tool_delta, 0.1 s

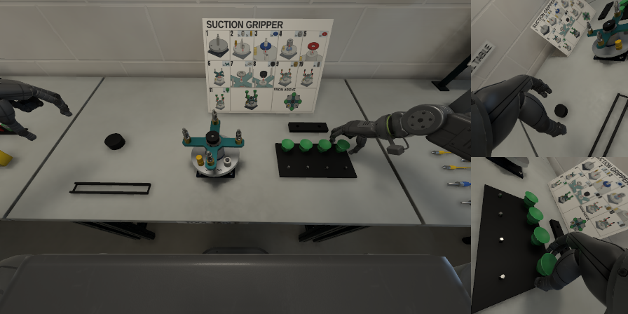R 347 454 334, 0 100 -1, -71 0 71, 50, tips 13 8 104, 20 70 106, 5 71 106, -8 33 56, -18 33 50. L -398 269 259, 0 100 0, -42 0 -91, 64, tips 12 -1 105, 20 -78 105, 5 -78 105, -9 -34 56, -18 -33 50. Base. Head 0 57. Camera 491, 0 84 54, 100 0 0

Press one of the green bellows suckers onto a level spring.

R500500503500500500499t500500500i500500500m500500500r500500500l500500500 L500500500500500500501t500500500i500500500m500500500r500500500l500500500 B500500500
